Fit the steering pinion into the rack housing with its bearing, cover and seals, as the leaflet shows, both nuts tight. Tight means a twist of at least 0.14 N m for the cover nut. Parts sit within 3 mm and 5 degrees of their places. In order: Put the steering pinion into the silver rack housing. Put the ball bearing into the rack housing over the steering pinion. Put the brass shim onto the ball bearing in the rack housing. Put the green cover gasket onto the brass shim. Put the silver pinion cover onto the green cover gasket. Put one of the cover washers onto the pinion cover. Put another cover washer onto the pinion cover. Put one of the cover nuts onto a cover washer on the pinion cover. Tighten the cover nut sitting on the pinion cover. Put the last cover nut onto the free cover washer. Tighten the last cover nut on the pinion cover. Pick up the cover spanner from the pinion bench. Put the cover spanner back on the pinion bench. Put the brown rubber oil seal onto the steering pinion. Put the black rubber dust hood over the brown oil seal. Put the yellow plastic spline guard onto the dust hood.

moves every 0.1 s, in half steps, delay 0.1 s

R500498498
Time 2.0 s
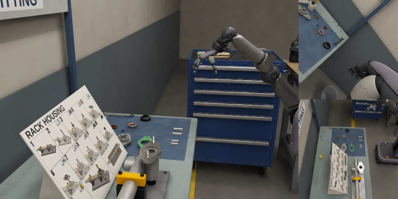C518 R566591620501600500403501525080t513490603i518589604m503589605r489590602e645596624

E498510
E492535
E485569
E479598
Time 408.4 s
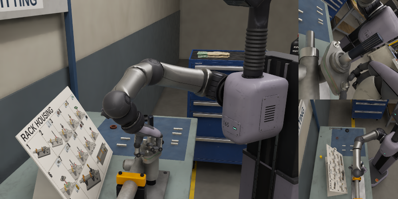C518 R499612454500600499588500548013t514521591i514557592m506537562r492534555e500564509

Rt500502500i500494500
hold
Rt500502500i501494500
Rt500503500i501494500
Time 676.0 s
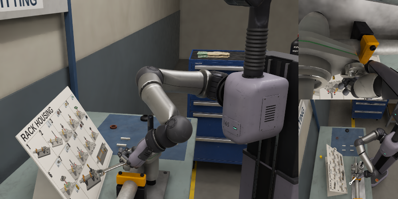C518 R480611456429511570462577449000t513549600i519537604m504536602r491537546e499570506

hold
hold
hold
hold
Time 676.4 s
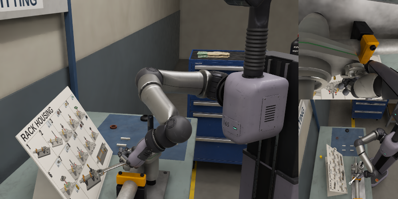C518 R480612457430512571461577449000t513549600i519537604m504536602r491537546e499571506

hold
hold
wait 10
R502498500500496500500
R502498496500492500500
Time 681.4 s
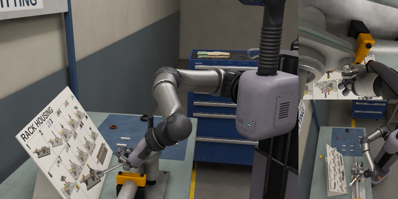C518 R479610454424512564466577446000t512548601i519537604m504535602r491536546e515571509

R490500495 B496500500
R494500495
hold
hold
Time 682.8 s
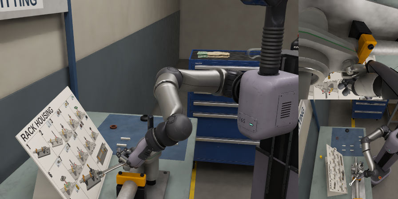C518 R479611455424512564466577446000t512548601i519537604m504535602r491536546e516572510

hold
R504502502
hold
hold
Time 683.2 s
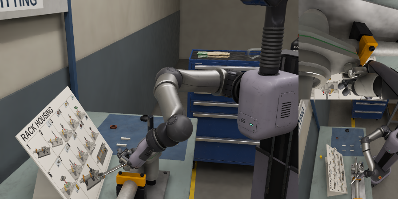C518 R479612455424512564466577446000t512548601i519537604m504535602r491536546e516572510

hold
R502496498
hold
hold
R502498498
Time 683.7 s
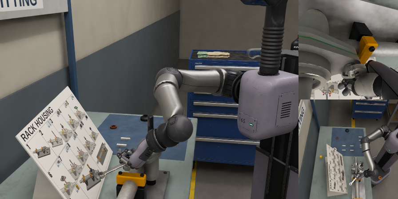C518 R479612455424512564466577446000t512548601i519537604m504535602r491536546e516572510

hold
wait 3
R504500500
R506500503
hold
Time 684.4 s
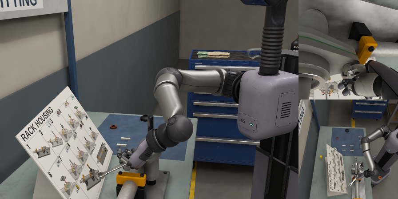C518 R479612455424512564466577446000t512548601i519537604m504535602r491536546e516572510

R504500502
hold
hold
R502500502500506500500
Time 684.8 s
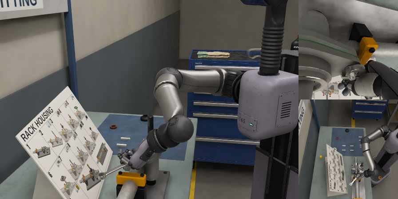C518 R480612455424512564466577446000t512548601i519537604m504535602r491536546e516572510

R503500506500512500500
R503498506500514500500
R503498506500516500500
R503498508500516500500
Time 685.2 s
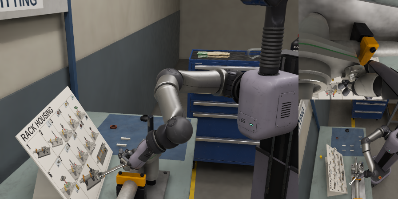C518 R480612456429512569463577449000t513549601i519537604m504534602r491536546e517573509

R503498510500516500500m500501500
R501498510500516500500
R501498510500516500500
R503498512500516502500t501499500r500499503
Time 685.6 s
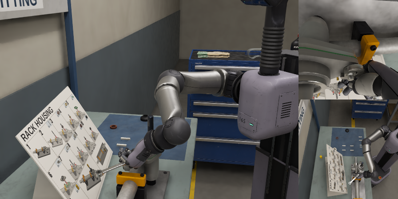C518 R481612457436512576458578453000t513553599i520538604m504536602r491536546e518574507

R503498512500514502500
Rr500499504
Ri497495498r500500502
Rr500500502
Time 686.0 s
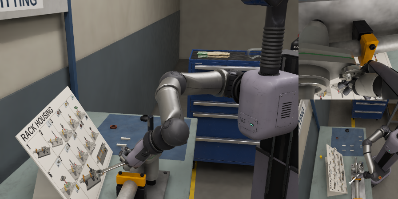C518 R482612458443512581454578457000t512553599i520537604m504536601r491535549e519574505

Rt500488505i500503501m501504503r500500502
Rt501500500i498496498m500500501r500500499
Rt501501500
R500498502500502500500
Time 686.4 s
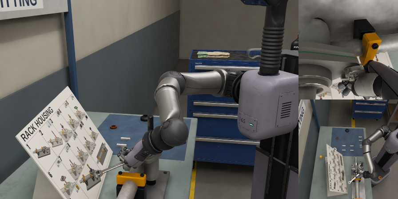C518 R481612459442512581454577456000t513550600i519537604m504534602r492535550e518574506

R499498506500506500500r500501498
R501498508500510500500
R501498508500510500500
R501500508500510500500r500501499
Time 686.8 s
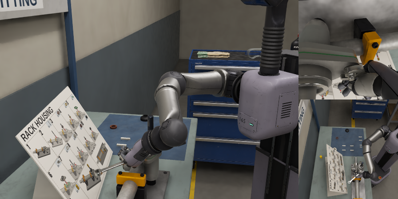C518 R481612460445511583453577458000t512550600i519537604m504534602r491536548e519574505

R503500510500512500500
hold
hold
hold
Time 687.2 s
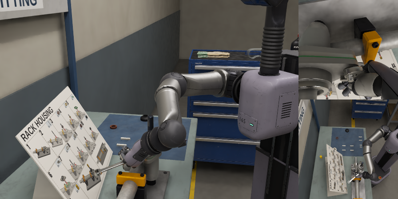C518 R482612460450511586451578461000t512550600i519537604m504534602r491537547e519575504

R499498506500502502500
hold
hold
R498498504500496500500
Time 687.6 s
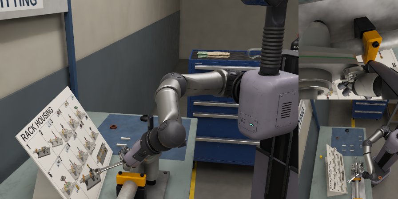C518 R482612460451511586450577461000t512550600i519537604m504534602r491537547e519575504

R498498502500490500500
R498498500500486500500
R498498498500486500500
Rm500501500
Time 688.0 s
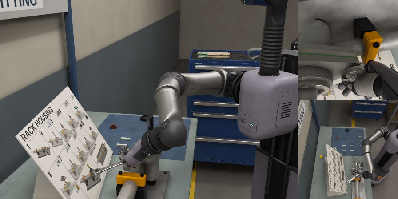C518 R481612460446511583452577458000t512550600i519537604m504534602r491537547e519575505

hold
hold
R500496498498494500500
R500494496498492500500
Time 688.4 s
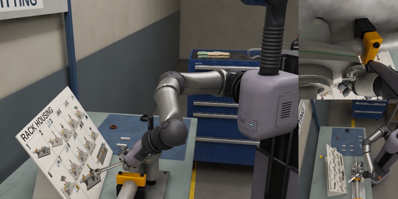C518 R481612460443511582453577457000t512550600i519537604m504534601r491537547e518574506

R498490496500492500500
R500488496
R498484496
R498484496
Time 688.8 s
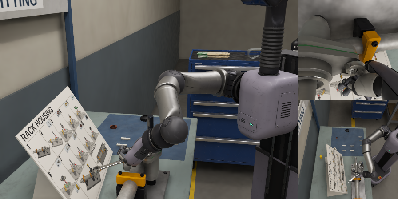C518 R480611459440511579455577455000t512550600i519537604m504534601r491537547e518574506

R500486496
hold
Rt502500500i499498499m500502501
R502498500t501498501m501502502
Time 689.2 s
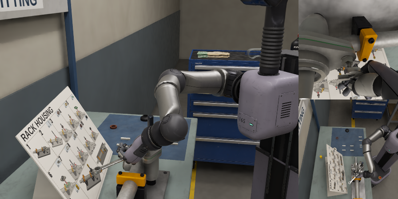C518 R480609458440511579455577455000t512550600i519537604m504534601r491537547e518573506

Rt501494503i500501500m501504503
Rr500499501
R498494496498496500500
R497486492498492500500
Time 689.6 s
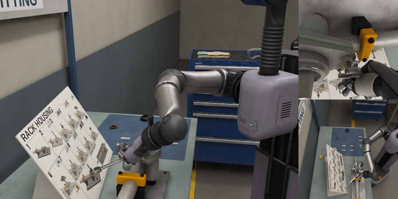C518 R480609458440511579456577455000t513549601i519538604m504534601r492536547e518573506

R493478487500488500500r500500501
R491472483500482500500
R490464479500478502500t501497501i500499499
R486456477498474502500t501499501m500503502r500500499
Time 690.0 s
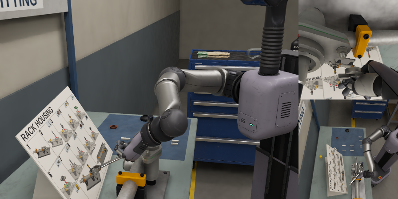C518 R478605456433512574460577451000t513549601i519538604m504534601r491536548e519571506

R484448482494476499500t501500500i499498499m500502501
R478442494490478495500t501501500i499497499
R475436514483486490500t501503499m500501501
R471434534477494488500i499496498m500501500
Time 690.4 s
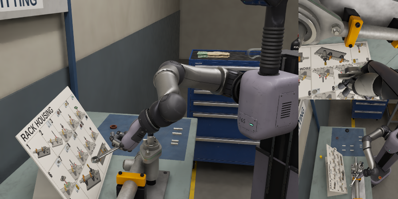C518 R474596453424516563469576443000t512550601i519537604m504534601r492536547e518566510

R471438550475496488500t502504498m500499500
R475448560479494490500i498495498
R482462571489490493500
R485476579496486498500
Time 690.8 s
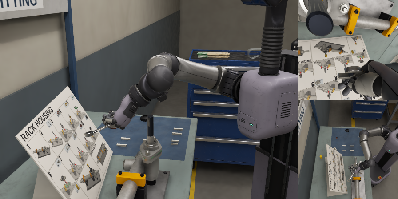C518 R469586461423529556476569432000t513551600i519538604m504534602r492536547e514562522

R487494581504480500500
R487506579510476503500
R487516573518476506500
R488520567521476508500
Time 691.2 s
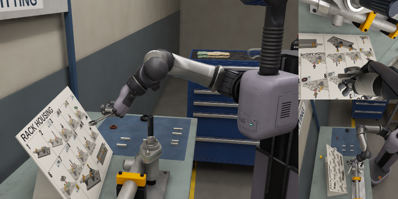C518 R466586476416527547485571431000t513551600i518538604m504534602r492536547e511561540

R489524559523474508500
R491524557523474508500
R493522556526474506500
R493520554526476504500
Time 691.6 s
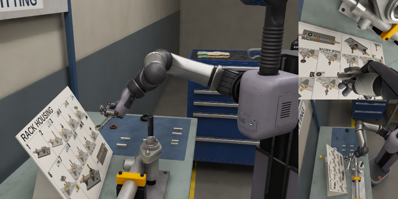C518 R463590487408517535492580440000t513551600i518538604m504534602r492536547e511564554

R494518550526476504500
R494516548526476504500
R494516546528476503500
R492518545528476503500
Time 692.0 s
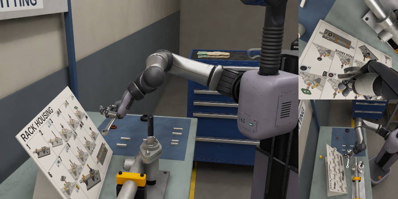C518 R461593496403509522498588453000t513551600i518538604m504534602r492536547e514566565

R492518547526474502500
R494518550526474500500
R496516550526476500500
R498516548528476499500
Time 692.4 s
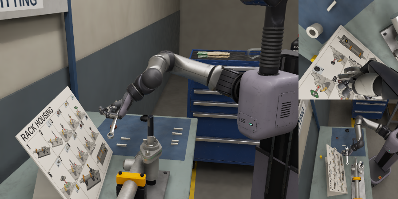C518 R459596505400505508503595469000t513551600i518538604m504534602r492536547e517569575

R498516548528476499500
R498518548528476497500
R496518550526476496500
R495518552526476496500
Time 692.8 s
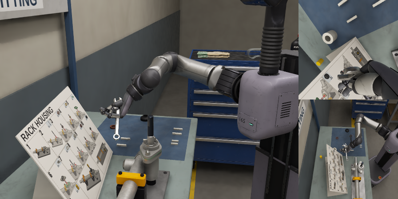C518 R458600514400506493507599487000t513551600i518538604m504534602r492536547e522572584

R495516554525474494500
R495514554525474492500
R493512556525474492500
R493512556525476492500
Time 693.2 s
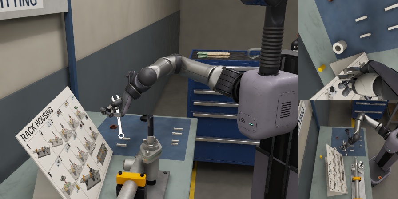C518 R457603523403512479512599505000t513551600i518538604m504534602r492536547e529575592

R493512556525474490500
R493512556525474488500
R493512560523474486500
R494512564521474486500
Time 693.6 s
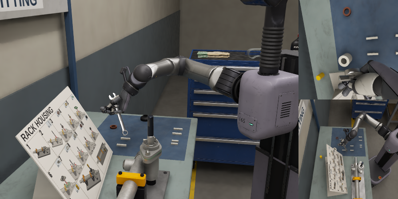C518 R455606534409523466516596522000t513551600i518538604m504534602r492536547e535579598

R494512568520474484500
R496512570520474482500
R498514572518474480500
R497516574516474479500
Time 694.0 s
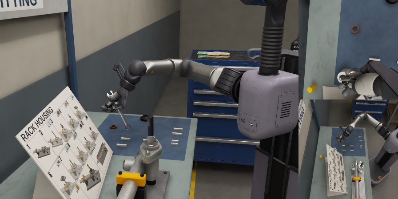C518 R454609546419537455521591537000t513551600i518538604m504534602r492536547e540582601

R499516578514476477500
R501516580514478475500
R505516579512478475500
R507516577512480475500
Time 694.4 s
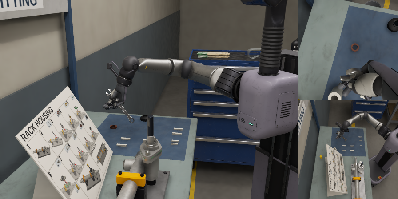C518 R454613560433552448527583548000t513551600i518538604m504534602r492536547e543583603

R507518577510482475500
R507518579512486473500
R507518579512488473500
R509516579510490475500
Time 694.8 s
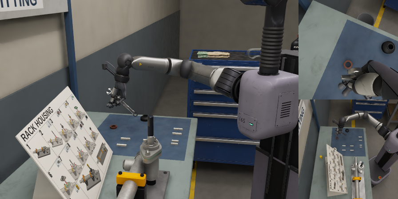C518 R456616575448566445534575557000t513551600i518538604m504534602r492536547e543583603

R509516581510494475500
R511516583510496477500
R509516581510500477500
R507516579508502479500
